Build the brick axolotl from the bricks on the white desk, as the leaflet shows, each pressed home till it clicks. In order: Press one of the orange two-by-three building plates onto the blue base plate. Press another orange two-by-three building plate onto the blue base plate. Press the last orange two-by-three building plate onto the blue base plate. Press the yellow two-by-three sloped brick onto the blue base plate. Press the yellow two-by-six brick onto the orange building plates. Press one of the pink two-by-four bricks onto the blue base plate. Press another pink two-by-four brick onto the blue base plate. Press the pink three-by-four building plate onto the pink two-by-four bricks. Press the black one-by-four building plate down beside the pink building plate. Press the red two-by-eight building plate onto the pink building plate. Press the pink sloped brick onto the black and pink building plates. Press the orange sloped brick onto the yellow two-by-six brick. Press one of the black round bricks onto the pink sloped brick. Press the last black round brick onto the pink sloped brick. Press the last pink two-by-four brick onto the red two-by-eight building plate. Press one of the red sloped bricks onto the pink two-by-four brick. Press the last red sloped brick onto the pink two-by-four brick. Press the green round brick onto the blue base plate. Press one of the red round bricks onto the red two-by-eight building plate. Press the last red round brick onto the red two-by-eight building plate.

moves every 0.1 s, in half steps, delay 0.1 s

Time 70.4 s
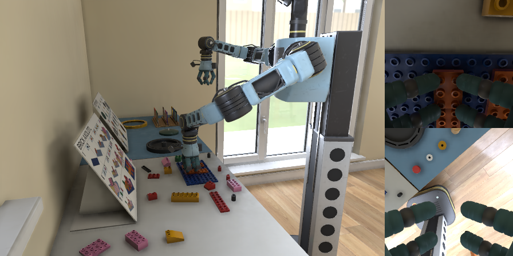C516 R521546634502600499542500591022t519481609i519519609m481520609r481480609e588509665 L500623526501600500476501597014t519514608i519484608m481484608r481515608e535539465

L504504498
hold
L502508498
L502514498
L502520498
L502526496
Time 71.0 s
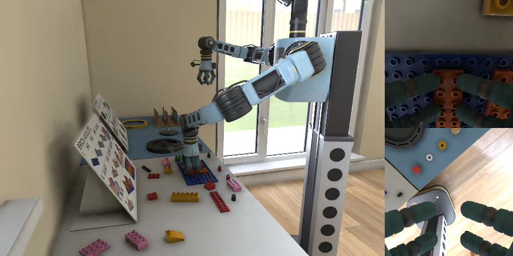C516 R521546634502600499542500591022t519481609i519519609m481520609r481480609e588509665 L500623526501600500476501597014t519514608i519484608m481484608r481515608e535539466

L502530496
L502532496
L502534496
L502532496
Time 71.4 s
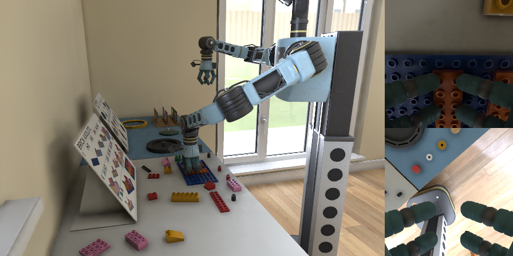C516 R521546634502600499542500591022t519481609i519519609m481520609r481480609e588509665 L500624526501600500476500597014t519514607i519484607m481484607r481514607e535540466

L502522496
L502510496
L502504496
L502500496
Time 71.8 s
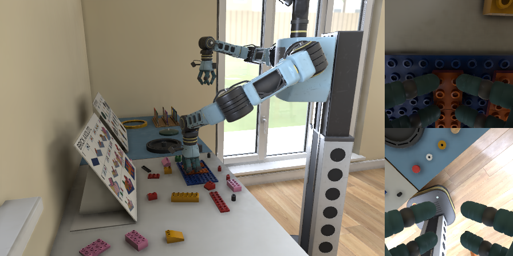C516 R521547634502600499542500591022t519481609i519519609m481520609r481480609e588509665 L500624526501600500476501597014t519514607i519484607m481484607r481514607e535540466

L502498496
hold
hold
hold
